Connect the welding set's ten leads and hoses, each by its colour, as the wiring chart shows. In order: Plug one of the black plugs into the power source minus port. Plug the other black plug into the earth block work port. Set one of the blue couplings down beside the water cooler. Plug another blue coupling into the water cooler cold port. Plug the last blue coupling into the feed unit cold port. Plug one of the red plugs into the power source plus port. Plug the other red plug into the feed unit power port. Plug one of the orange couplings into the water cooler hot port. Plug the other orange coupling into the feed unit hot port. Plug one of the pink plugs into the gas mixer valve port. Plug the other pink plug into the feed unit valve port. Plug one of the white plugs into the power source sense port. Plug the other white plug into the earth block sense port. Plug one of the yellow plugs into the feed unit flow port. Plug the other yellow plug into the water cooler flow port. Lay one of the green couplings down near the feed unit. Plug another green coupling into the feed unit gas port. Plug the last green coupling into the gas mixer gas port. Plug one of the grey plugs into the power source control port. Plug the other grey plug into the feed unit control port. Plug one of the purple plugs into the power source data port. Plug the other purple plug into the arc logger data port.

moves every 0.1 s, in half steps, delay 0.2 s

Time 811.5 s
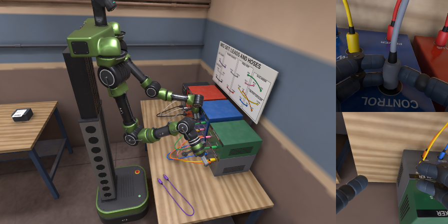C534 R553686414534593514463500593059t500461637i512538638m488537638e457676450 L566716548512599503480500598013t500515627i512484630m488485630e479651550

hold
hold
hold
hold
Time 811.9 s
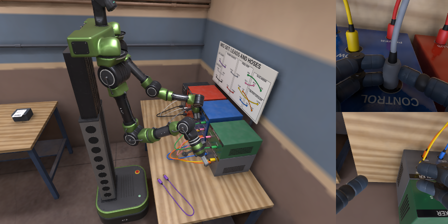C534 R553686414534593514463500593059t500461637i512538638m488537638e457676450 L566716548512599503480500598013t500515627i512484630m488485630e480651550

L506496504
L504496504
L502496502
hold
L500496502
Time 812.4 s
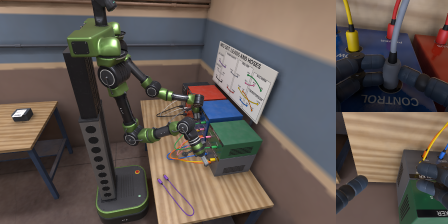C534 R553686414534593514463500593059t500461637i512538638m488537638e457676450 L566716548512599503480500598013t500515627i512484630m488485630e479651550

L498496500
L496498500
L494498500
hold
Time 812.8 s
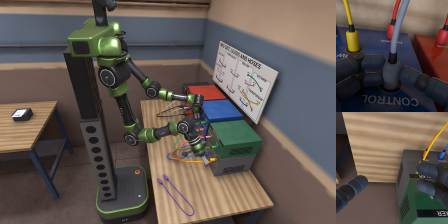C534 R553686414534593514463500593059t500461637i512538638m488537638e457676450 L566716548513599503480500598013t500515627i512484630m488485630e479652550

hold
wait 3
L494498500
L492498500
hold
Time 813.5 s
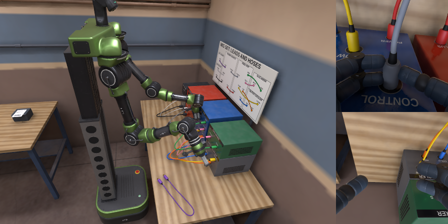C534 R553686414534593514463500593059t500461637i512538638m488537638e457676450 L566716548513599503480500598013t500515627i512484630m488485630e478652550

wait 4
Lt500493497i500507497m500507497
L494498500t500501500i500501500m500501500
Lt500501500i500499500m500499500
L494500502t500502500i500497500m500497500
Lt500503499i500496499m500496499
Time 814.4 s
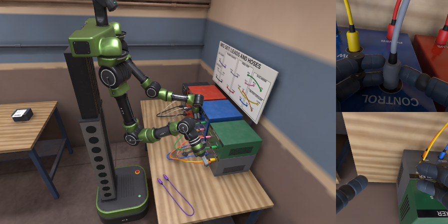C534 R553686414534593514463500593059t500461637i512538638m488537638e457676450 L566715548513599503480500598016t500517628i512484630m488484631e478652550

Lt500505500i500494500m500494500
Lt500507501
Lt500505502
L498496502
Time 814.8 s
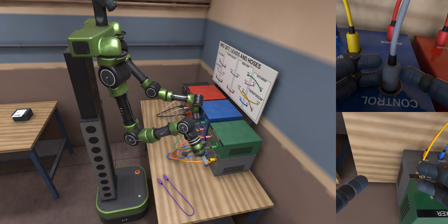C534 R553686414534593514463500593059t500461637i512538638m488537638e457676450 L565716548513599503480500598026t500521628i512478630m488479630e478652550

R496500502 L496488500500500498500
R494504504500498500500t500501500i500499500 L490476500500500494500m500499500
R490512506500496502500t500500499m500500499 L480456505502500490500
R488518508498494502500t500501500m500499500 L466438511501500486500t500501500i500498500m500498500
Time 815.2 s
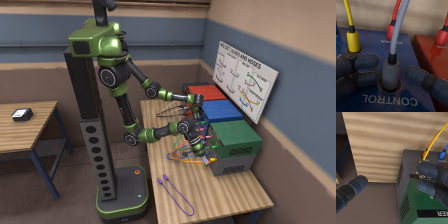C534 R553686414534593514462500593059t500461637i512538638m488537638e457676450 L565714548513599503480500598030t500524629i512477630m488477630e477653550

R484526511498492502500t500503500i500498500m500498500 L443428526503502484500
R483530513498490502500t500502497i500498497m500498497 L422430541503504484500t500502500i500497500m500498500
R481532513498490502500t500503499i500498499m500498499 L406436556503506484500t500502500
R481534515498490504500t500501496i500499496m500499496 L401444566503508484500t500503500i500498500m500498500
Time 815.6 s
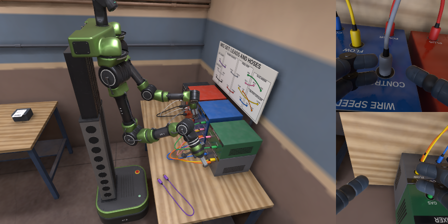C534 R551690415532593515459500591055t500464636i512536638m488536638e454677452 L558704551522598504481500598033t500525629i512475630m488476630e467662553

R483534515498490504500t500502499i500499499m500499499 L401454576503506486500m500498500
R483536515498490504500t500500497i500499497m500499497 L405464584502506490500t500503500i500498500m500497500
R483536513498490502500t500502499i500498499m500498499 L412474592502506494500
R483536513498490502500t500500497i500499497m500499497 L418482599502506496500t500502500i500497500m500497500
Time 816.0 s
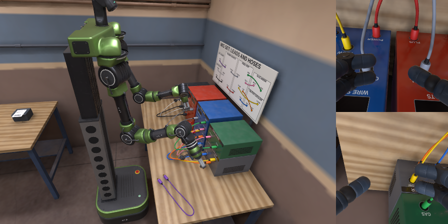C534 R548696417529594516454500589052t500465634i512534635m488534635e450678453 L544696562530595504485501599038t500528630i512474630m488473631e450672559

R483536513498490502500t500502499i500499499m500499499 L422488603502506496500
R481534515498490504500t500501497i500499497m500499497 L424490607t500502500i500497500m500498500
R481534515496490504500t500502499i500499499m500499499 L424490607500504498500
R481536513496490504500t500501498i500499498m500499498 L424490607500506498500t500503500i500498500m500498500
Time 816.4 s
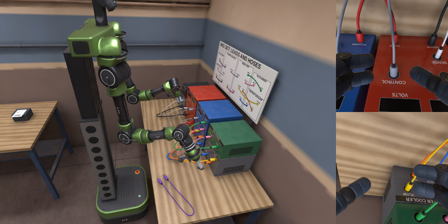C534 R546702419527595516449500586049t500467631i512533633m488533632e446678455 L531694578532595503488501599042t500530630i512471630m488471631e436676565

R483536513498490502500t500502499i500499499m500499499 L424492607502506498500m500498500
R483536513498490502500t500501499 L424492609502506498500t500503501i500497501m500497501
R483536513498490502500m500499500 L426492609502504498500
R483536515498490502500 L426492611502504498500t500503503i500497503m500497503
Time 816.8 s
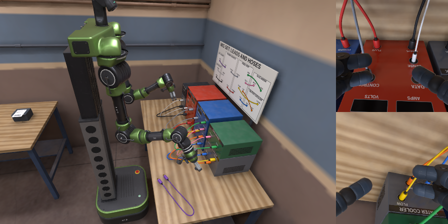C534 R543708421524596516444500583046t500469629i512531631m488531631e442679456 L519693595533594502491501600047t500533630i512469630m488469631e425678567

R485536515498490502500t500503499i500498499m500498499 L430496611502504498500i500498503
R483536515498490504500t500501500i500498500m500498500 L435500613502504498500t500503505i500497505m500496505
R483534513496490504500t500502500 L441502615502504500500t500502503
R483534513496490504500i500498500m500498500 L445504614502504500500t500503504i500497504m500497504
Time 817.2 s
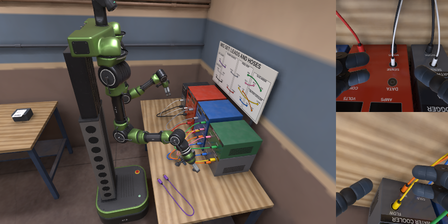C534 R541714423522596517440500580043t500470629i512530630m488530630e439679458 L509692613534594501494501600054t500536633i512465634m488465634e418679568

R484534511496490502500t500502500 L448504608
R484530511498490502500t500500501i500499500 L454502598502502500500t500502502i500498502m500499502
R488522506 L463502576502502500500
R490514504t500499500 L474500553t500500501i500500501
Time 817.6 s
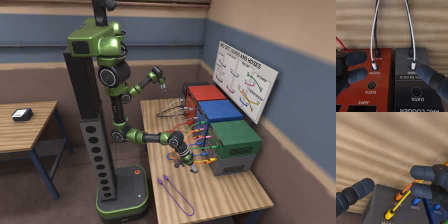C534 R538720425519597516435500576040t500471629i512529630m488528630e436679459 L500693630534594501496501600060t500539637i512462638m488462638e418679568

R494508502500498500500 L485500531
R496504500
hold
hold
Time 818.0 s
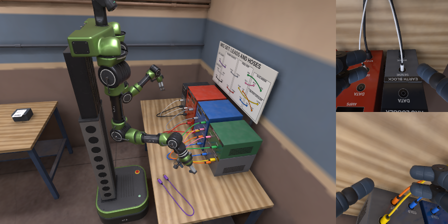C534 R537721426518597516434500575041t500471629i512528630m488528630e435679459 L497693637534594501497500600060t500539638i512462639m488462639e419678570

hold
hold
hold
R498500498
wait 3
R498498500
R498498502 B500499500
R498498504 B500498500
R496500506 B500497500
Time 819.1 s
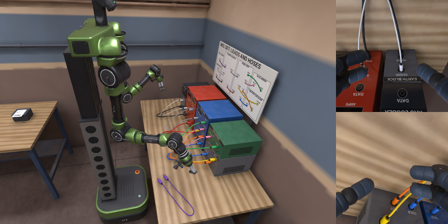C534 R537722426518597516434500575041t500470629i512528630m488528630e435679459 L497693637534594501497500600060t500539638i512462639m488462639e419678570

R496500506 B500496500
R496500508 B500496500
R496498510 B500496500
R497498514 B500495500
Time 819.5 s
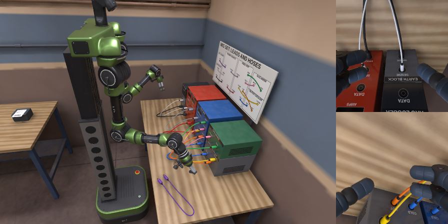C534 R537722425518597516434500575041t500470629i512528630m488528630e435679458 L498693636534594501497500600060t500539638i512462639m488462639e419678568

R495498516 B500494500
R495500514 B500494500
R495500516 B500493500
R495500518 B500492500
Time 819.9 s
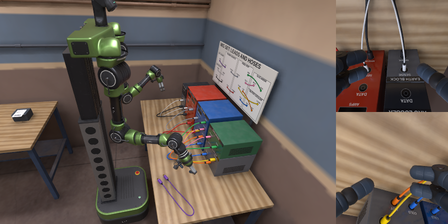C534 R537722425518597516434500575041t500470629i512528630m488528630e434679456 L498693634534594501497500600060t500539638i512462639m488462639e420678566

R495500520 B500492500
R493500520 B500492500
R493498522 B500491500
R493498526 B500490500
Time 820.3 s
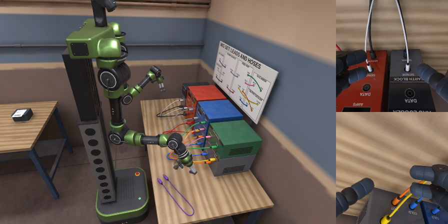C534 R538722425518597516434500575041t500470629i512528630m488528630e433678452 L499693630534594501497500600060t500539638i512462639m488462639e421678562

R493498526 B500489500
R493500526 B500489500
R493500528 B500489500
R491500530 B500488500
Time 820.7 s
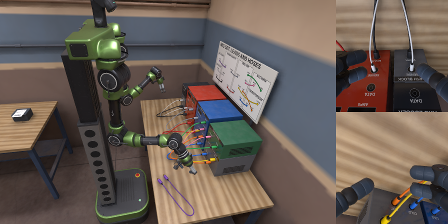C534 R538722425518597516434500575041t500470629i512528630m488528630e432678448 L500693626534594501497500600060t500539638i512462639m488462639e421678558

R491498532 B500488500
R491498532 B500488500
R491498534 B500487500
R491498534 B500486500
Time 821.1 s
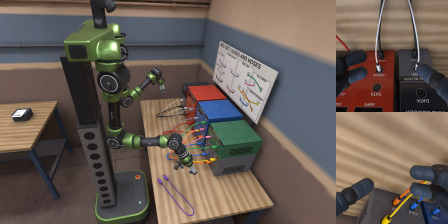C534 R538722425518597516434500575041t500470629i512528630m488528630e431678443 L501693621534594501497500600060t500539638i512462639m488462639e423678553

R491500534 B500486500
R489500536 B500486500
R490500538 B500485500
R490500540 B500485500
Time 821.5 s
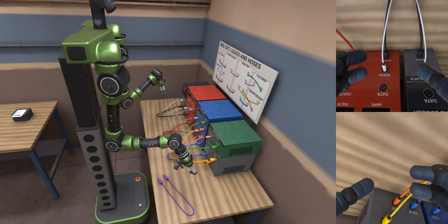C534 R538722424518597516434500575041t500470629i512528630m488528630e430678436 L502693615534594501497500600060t500539638i512462639m488462639e424678547

R490500540 B500485500
R490498540 B500484500
R490498540 B500484500
R490498540 B500484500
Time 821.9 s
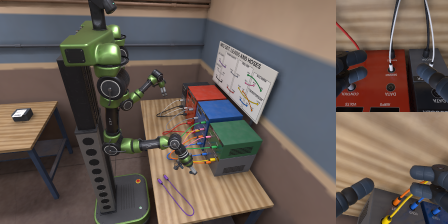C534 R538722425518597516434500575041t500470629i512528630m488528630e430678428 L503693609534594501497500600060t500539638i512462639m488462639e425678540

R490500542 B500483500
R490500544 B500483500
R488500545 B500483500
R488500545 B500483500
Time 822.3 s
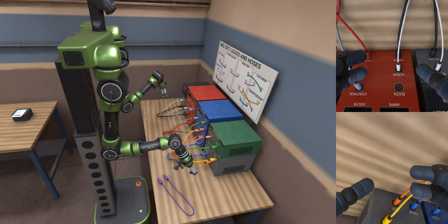C534 R538722424518597516434500575041t500470629i512528630m488528630e431677420 L505693601534594501497500600060t500539638i512462639m488462639e427678533

R488498545 B500483501
R490498544 B500483500
R490498546 B500483500
R490500546 B500483500
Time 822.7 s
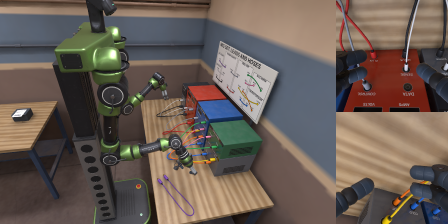C534 R538722424518597516434500575041t500470629i512528630m488528630e432677411 L506693594534594501496500600060t500539638i512462639m488462639e428678525

R488500545 B500483500
R488500545 B500482500
R488498545 B500482500
R490498546 B500483500
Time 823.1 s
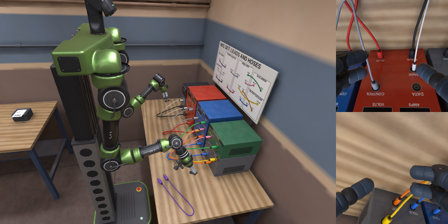C534 R538722424518597516434500575041t500470629i512528630m488528630e434677402 L508693587534594501497500600060t500539638i512462639m488462639e430678518

R490500546 B500483500
R488500547 B500482500
R488500547 B500483500
R490498544 B500483500
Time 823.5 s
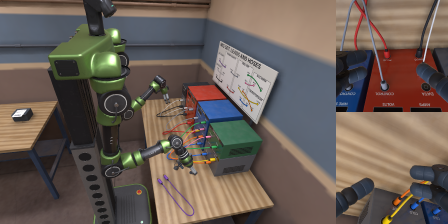C534 R538722424518597516434500575041t500470629i512528630m488528630e438678393 L510693579534594501497500600060t500539638i512462639m488462639e431678510

R490498544 B500483500
R490498544 B500483500
R490500542 B500484500
R488500543 B500484500
